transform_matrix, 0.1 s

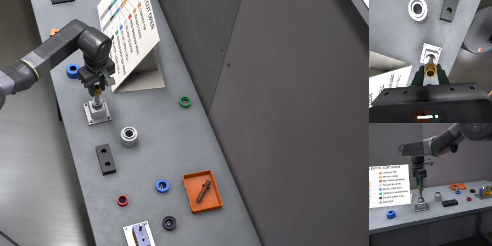R 577 383 141, -1 0 -100, -88 -47 1, 30. Camera 510 -647 1582, 19 51 -84, 98 -18 12
matrix: 0.472 -0.882 -0.006 0.577 -0.882 -0.472 -0.003 0.383 0.000 0.006 -1.000 0.141; gripper: 0.030

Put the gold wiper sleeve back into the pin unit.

matrix: 0.472 -0.882 -0.005 0.577 -0.882 -0.472 -0.002 0.383 0.000 0.005 -1.000 0.136; gripper: 0.000
